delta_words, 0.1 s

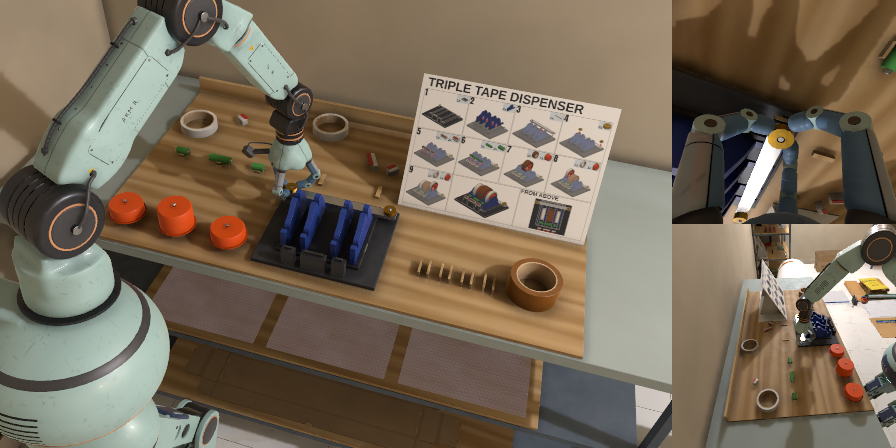R -71 996 1147, 0 100 0, 43 0 90, 23, tips 0 -19 131, 17 4 131, -13 17 131. Base. Camera 1035, 2 69 72, 100 -3 0

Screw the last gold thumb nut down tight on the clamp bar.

R right 2 near 1 tipaway 0 close 15t500506496i486504494m502483494 B500500500
